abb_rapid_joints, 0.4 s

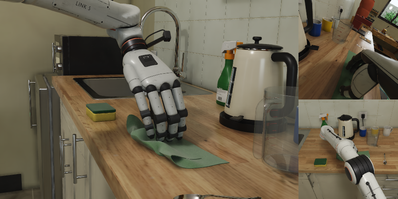R joints -30 56 47 -72 108 91, 752 228 933, 17 0 -99, 5 -100 1, 63, tips 21 24 177, 30 108 178, 6 107 177, -18 109 173, -39 112 155. Torso joints 480. Camera 438 -448 1156, 36 91 -21, 93 -36 3
MoveAbsJ [-30.3,56.4,46.8,-72.0,108.0,90.6], vmax, fine, tool0;
g_MoveTo 62.7;
Set_thumb [21.4,23.8,176.7];
Set_index [30.1,108.5,178.1];
Set_middle [5.9,107.1,177.2];
Set_ring [-17.7,109.1,172.5];
Set_little [-39.2,112.5,155.3];
Set_torso [480.2];

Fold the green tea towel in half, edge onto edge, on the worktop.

MoveAbsJ [-30.6,56.6,47.0,-71.5,107.6,91.3], vmax, fine, tool0;
g_MoveTo 70.7;
Set_thumb [21.5,18.8,176.7];
Set_index [30.1,114.5,178.1];
Set_middle [5.9,117.4,179.2];
Set_ring [-17.6,116.1,172.5];
Set_little [-39.2,117.5,155.3];
